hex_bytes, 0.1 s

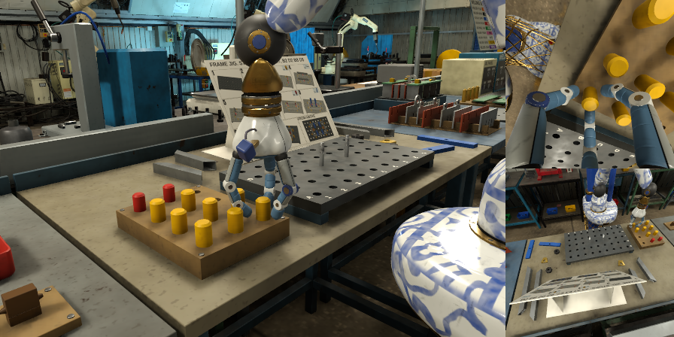R 12 245 594, 1 100 0, -70 0 71, 38, tips 0 -27 147, 24 14 147, -24 14 147. Base. Camera 298, -1 29 96, 100 2 0

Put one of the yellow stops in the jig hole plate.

800800800800800800C9D8008218007E17E380181F7E3801800800800
